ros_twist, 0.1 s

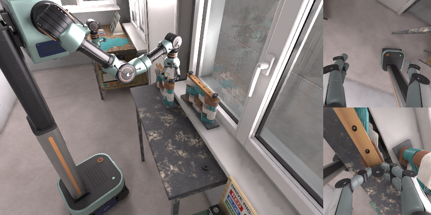R 581 -307 197, -2 1 -100, 68 -73 -2, 19, tips 0 -19 145, 12 16 146, -12 18 146. L 424 327 174, 0 0 -100, 0 -100 0, 126, tips 0 75 145, 12 -74 147, -12 -74 147. Base. Camera -112 -1030 782, 51 59 -62, 76 -65 0

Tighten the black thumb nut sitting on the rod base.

right_twist: {linear: {x: 0.005, y: 0.001, z: 0.000}, angular: {x: 0.00, y: 0.00, z: -0.41}}
right_gripper: {position: 0.004}
right_thumb: {thumb_x: 0.000, thumb_y: 0.000, thumb_z: 0.000}
right_index: {index_x: 0.000, index_y: 0.000, index_z: 0.000}
right_middle: {middle_x: 0.000, middle_y: 0.000, middle_z: 0.000}
left_twist: {linear: {x: 0.000, y: 0.000, z: 0.000}, angular: {x: 0.00, y: 0.00, z: 0.00}}
left_gripper: {position: 0.126}
left_thumb: {thumb_x: 0.000, thumb_y: 0.000, thumb_z: 0.000}
left_index: {index_x: 0.000, index_y: 0.000, index_z: 0.000}
left_middle: {middle_x: 0.000, middle_y: 0.000, middle_z: 0.000}
cmd_vel: {linear: {x: 0.000, y: 0.000}, angular: {z: 0.00}}
